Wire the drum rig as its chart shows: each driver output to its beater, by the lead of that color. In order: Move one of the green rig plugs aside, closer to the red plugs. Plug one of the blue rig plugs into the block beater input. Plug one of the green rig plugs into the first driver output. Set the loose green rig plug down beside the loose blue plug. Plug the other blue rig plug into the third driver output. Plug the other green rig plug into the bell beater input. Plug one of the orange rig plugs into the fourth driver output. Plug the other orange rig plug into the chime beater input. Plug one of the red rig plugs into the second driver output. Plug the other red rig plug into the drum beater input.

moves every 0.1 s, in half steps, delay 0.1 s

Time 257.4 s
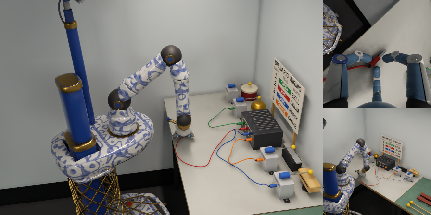C532 R510794652501579562588469538028t500478633i519511632m481511633e496664621

R499510499
R500510500
hold
Rt500498501
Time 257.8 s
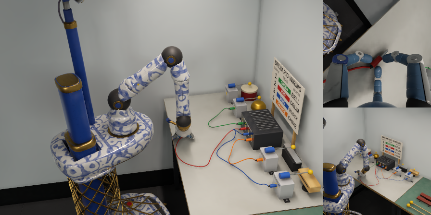C532 R509795652502579561588470537027t500479632i519511632m483513632e497665621

Rm497497500
Rm497497501
Rt500502501i498499500m499496501
R501510501t500504501i496498500m502496501
R503510503
Rt500504500i496498500m502495500
R503508503t500504500i496498500m502495500
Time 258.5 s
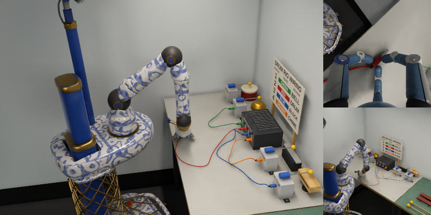C532 R509795652501579561588470537021t500482632i516510632m485512632e497665622

Rt500499500i500499500m498497500
Rt500501499i497498498m501496499
Rt500503498i495497496m504495497
Rt500505498i493496496m505494497
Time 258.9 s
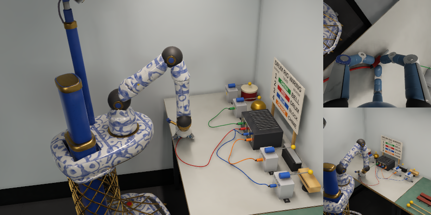C532 R510795652501579561588470537016t500484631i514508632m488510631e498665622

hold
Ri497498499
R501498501i498499500
R500490500501500499500
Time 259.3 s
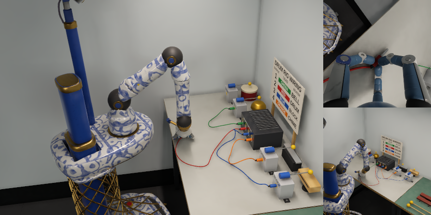C532 R510795652501579561588470537011t500485631i510505629m489510631e498666621

R500476497m504494496
R499464493t500503499i502501502m502495498
R499462493t500503498
R500466494
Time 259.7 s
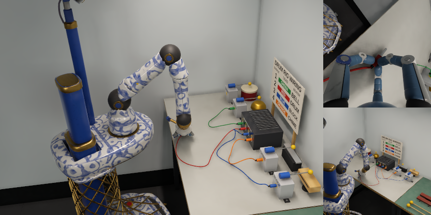C532 R510791651502579562587469537010t500485632i509505629m489509631e494662621

R502478496t500501499i501501500m500496499
hold
hold
Rm501497498
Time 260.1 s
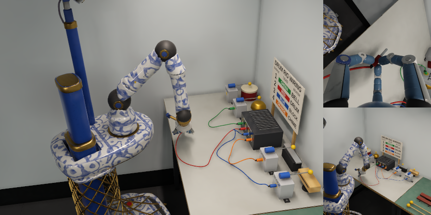C532 R510786650502579562587469537012t500485632i510506631m488508632e491658622

R499498501500502500500
R504492507503510500500
R511486515506520500500
R519484524509528498500
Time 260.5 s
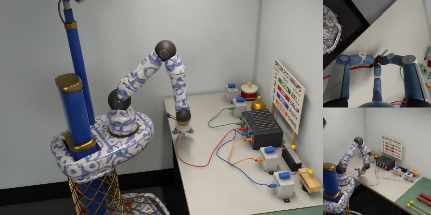C532 R510785651503578562589469534012t500485632i511506630m487508632e490657622

R524486532511532498500
R529490538511534498500m502498498
R532492544513534496500t500503499i499499500m503498498
R533492546513534494500t500503498i498499499m504497497
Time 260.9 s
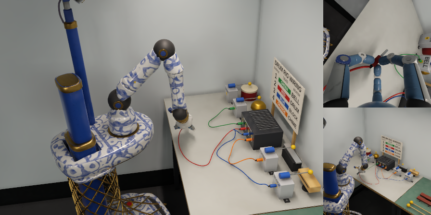C532 R515782657518574565593466512012t500485632i511506630m488508632e489656622

R534492547510534493500t500504498m504496497
R537494550510534493500i498499498m505495496
R538494554512534492500t500504497i498498498
R540496556510536491500
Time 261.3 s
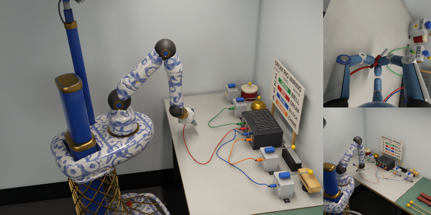C532 R522781666534568565592463489011t500485632i509506630m488509632e491658626

R540496559508536490500t500506497i498499500m506494496
R541496563506536492500
R542496567506536492500
R543496574503536492500
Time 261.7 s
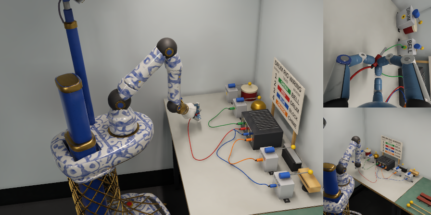C532 R533779680556560557583460461009t500486632i508505629m490510632e492661637

R544496579502536493500t500505497i500500501m504493495
R547498587500538494500t500504497i501501502m503494496
R548498592500538497500t500503498i502501503m502494497
R546496596499534501500i503502502m501494497
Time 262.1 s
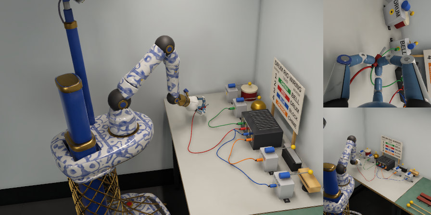C532 R543778696571556542569459440009t500486632i508505630m490510632e489664654

R543496598496532504500t500502498m501495497
R543498601494530508500t500502499i500500499m500496498
R542500603495526513500m501496498
R542498603496524517500t500504498i497498498m504495497
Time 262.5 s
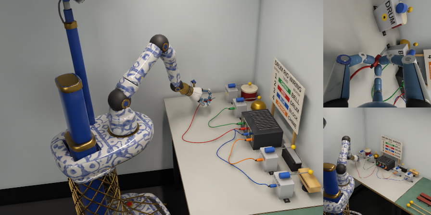C532 R553778715577560523554459426012t500485632i511506632m489509632e482669670

R543498604498522518500t500506496i496497497m506494495e492556553
R543502598498518518500e526570528
R544508581498518518500i498499499
R540508553499516511500t500506497i499500501m504493496
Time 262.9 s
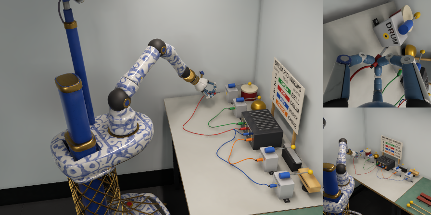C532 R561779735571570510546464419009t500485632i508504629m490509631e481680681

R531506528500512506500i500500501
R519502512501506501500t500505497
R510500505501502499500t500503498i503502503m502495498
Ri504502503m501495498
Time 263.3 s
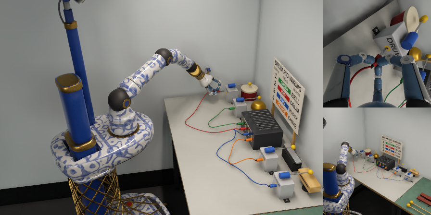C532 R568780742567575502541466415009t500486632i508504630m489509632e487693683

hold
Rt500502499i500500499m500496499
Ri499500499
hold
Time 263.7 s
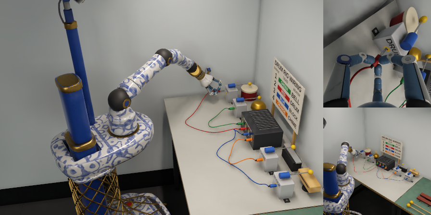C532 R568780743567574503540466415012t500485632i511506632m489509632e487693683

Rm502497498
hold
R500500500500498503500
R501500499500496503500
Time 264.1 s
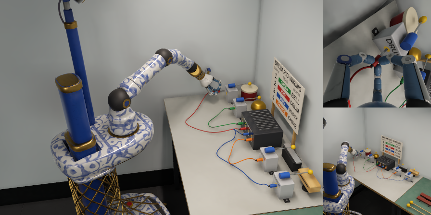C532 R568780743567574503541466415012t500485633i510506631m488509633e487693683

R501500499500496503500
hold
hold
R502514490501502499500
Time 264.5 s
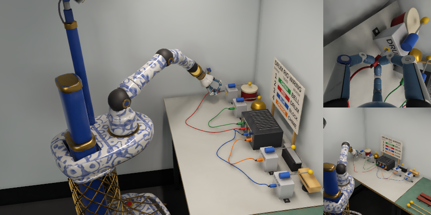C532 R568781742566575504543467416011t500485633i510506631m488509632e487693682

R506526483500504497500
R509520486500504497500
R510508496
R509504498
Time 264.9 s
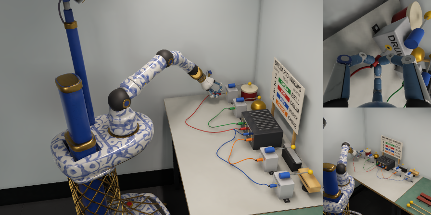C532 R569784740567574503541467415011t500485633i510506631m488509632e488694682

R510504496
R510502499
R510498502
R507498502
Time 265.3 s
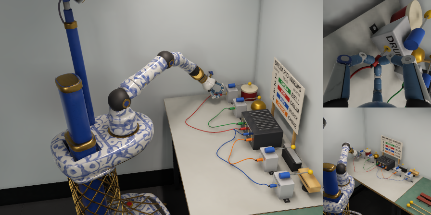C532 R572785740567574503541467415011t500485633i510506631m488509632e489696682

hold
hold
hold
R506498500
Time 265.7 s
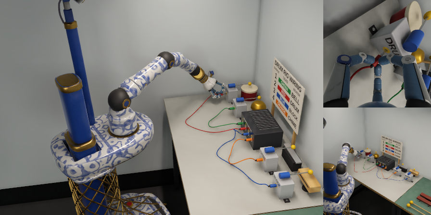C532 R573785740567574503540467415012t500485633i510506631m488509632e489697682

R510498502t500502499m502498499
R508500500t500501500m501499500
Rt500499500m499500500
Rt500498500i501501500m499501500
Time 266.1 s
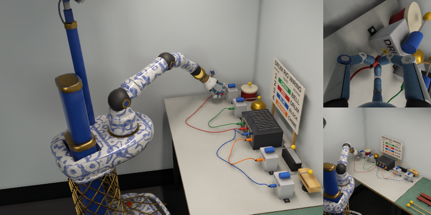C532 R574785740567574503540467415012t500485633i510506631m488509633e490698682

Rt500497500i502501500m498501500
Rt500497500i503502500m498501500
hold
Ri503501501
R500500500500500497500t500498500i504502501m498500500
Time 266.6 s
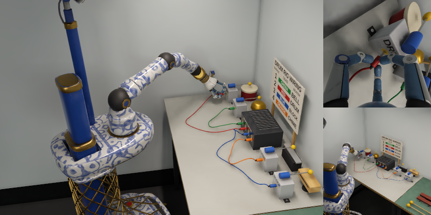C532 R574785740567574503540467415017t500482633i512508631m486510633e490698682

R499502499501498486500m497500500
R497506497502496469500i503502501
R497506497502496460500t500497500i504502501m497501500
R497506497502496460500
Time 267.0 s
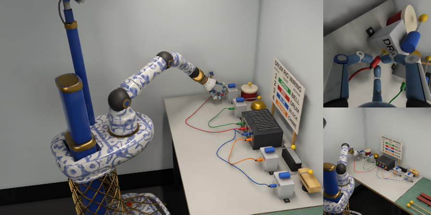C532 R574785740575566504538463415023t500480633i516509632m483510633e486697685

R496506496502496460500i502501500m498501500
R496506496503496462500
R494504497503496470500
R497502497501498483500
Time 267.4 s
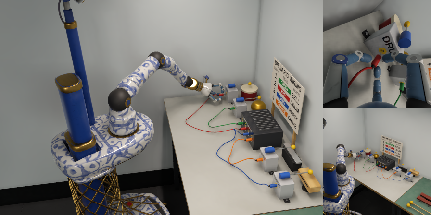C532 R574786740590544508529455416028t500478633i519511633m481511633e476702694

R499500499500500492500
hold
hold
hold
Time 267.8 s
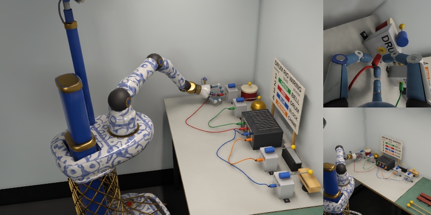C532 R573786740593536509526454415028t500478633i519511633m481511633e474705696

R497500503
R493500507t500501500
R487500504t500503499i497498498m503498498
R483500499t500502500i499499500m501499500
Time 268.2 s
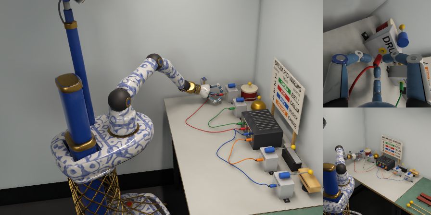C532 R573786740593536509526453415028t500478633i519511633m481511633e473705696

Rt500502499i497498499m503498499
Rt500500501i500500501m500500501
R500500500
Rt500504501i497498501m504498501
Rt500505500i496498500
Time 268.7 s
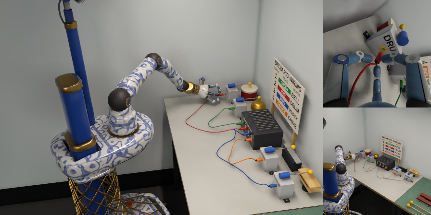C532 R571786740593536509526453415023t500480632i517509632m483510632e472704697

Rt500505500i496498500m505497500
Rt500505500i495498500m505497500
Rt500504500i496498500
Rt500502499i497498499m503498498
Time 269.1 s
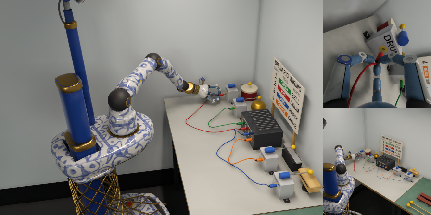C532 R570786740593536509526453415013t500486633i513507633m488507633e472704697

Rt500507495i490494493m510494492
Rt500508494i489493492m512493491
Ri489493492
R500496500t500508495i488493491m513493490
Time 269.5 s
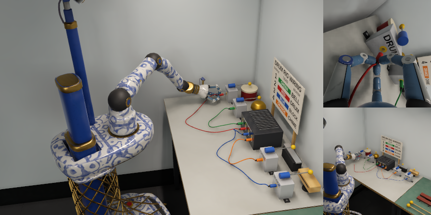C532 R571786740593536509526453415009t500488632i511507632m488506633e472704697

R501494499i489493492
R503494500m513494490
R506496500t500507495i490494493m513494491
R513498502t500507496i491495494
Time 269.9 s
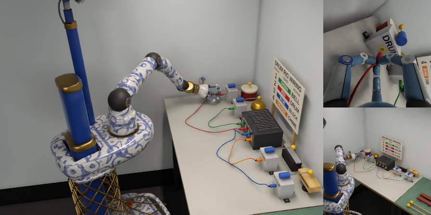C532 R570785740593536509526453415008t500488632i510506632m488505633e472703697

R514498501m512495492
Rt500506496
R507500499
Ri492495495m511495492
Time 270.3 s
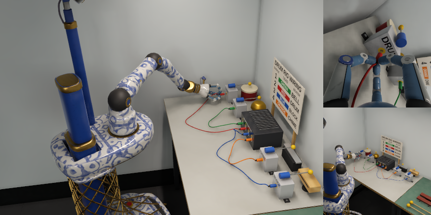C532 R572785740593536509526454415008t500488632i510506632m488505634e473704696

hold
R507500499i492496495
R516500497m511496493
R523500498
R528500499m511496493
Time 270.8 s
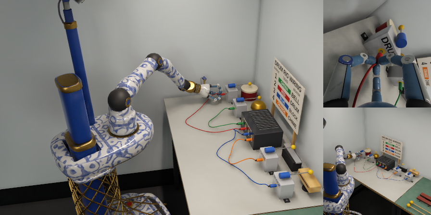C532 R573785740593536509526454415008t500488632i510506631m488505633e473704696

R531500499t500507496i491495495m513495492
R531502499t500509495i489494493m515494490
R524502500t500510494i488493492m516493489
hold
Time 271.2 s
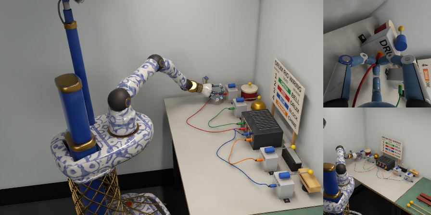C532 R576785741593536509526454415008t500488632i510506631m488505633e475706695

hold
R509502498
R501502499e491502505
R499502499
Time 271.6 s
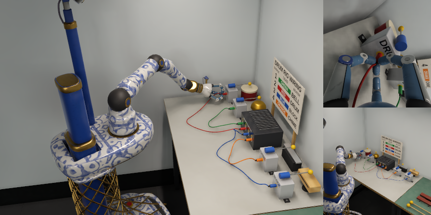C532 R576785741593536509526454415008t500488632i510506631m488505633e475706695

R496502498t500509494
Rt500506496i492495495m512496492
R497502497t500500498i499499498m504500496
Rt500496500i503502501m499503499
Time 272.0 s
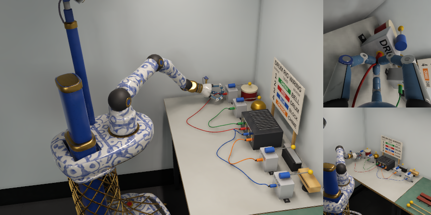C532 R576785741593536509526454415008t500488633i510506632m488505634e474706696

Rt500496500i504503501m497503499
Rt500496501m497503500
R499498499i503502501m497502500
R496494498500500503500t500494500i506503500m494504500
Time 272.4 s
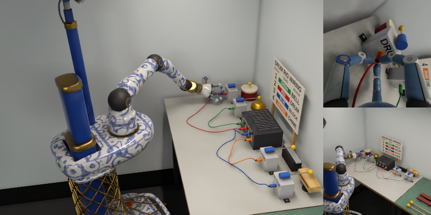C532 R575785741593536509526454415015t500484633i513508632m487507632e474706696

R492488500500500506500m495503500
R485474498499500514500
R478462496498500521500t500499500i501501500
R463452495498500521500t500494500i505503500m495503500
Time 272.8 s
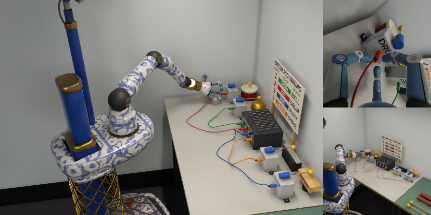C532 R573782740590543509530455416028t500478633i519511632m481511633e473700695

R449448495499500517500t500488500i510506501m490505501
R437438495498500515500t500486505i514508508m486508508
R430430494498500515500t500486511i513508511m487508511
R425428492498502515500i509505509
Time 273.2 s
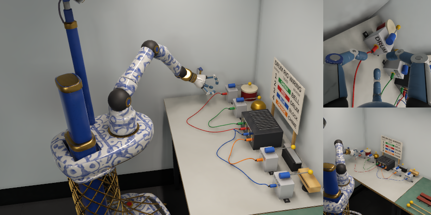C532 R563772739585552509535458416047t500468634i527516635m473515635e470683691

R427430491498502515500
R434438492498502515500t500496502
R444446494498502513500t500499500
R462462497498502510500t500501499
